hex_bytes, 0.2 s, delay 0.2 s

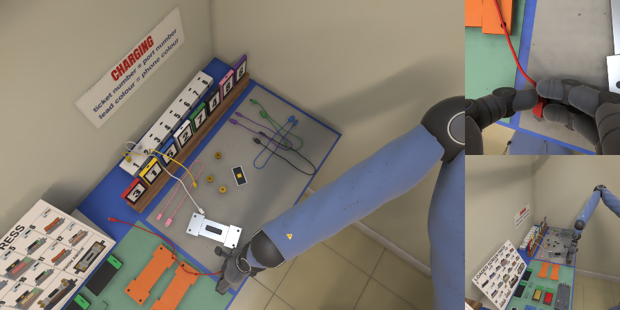R -8 1046 -6, -28 95 -15, 48 27 83, 2, tips 0 -17 161, 15 3 160, -15 12 159. Base. Camera 1880, 1 94 35, 100 -1 0

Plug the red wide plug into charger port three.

800800800800800800D8480077681380088B80780088A813800800800
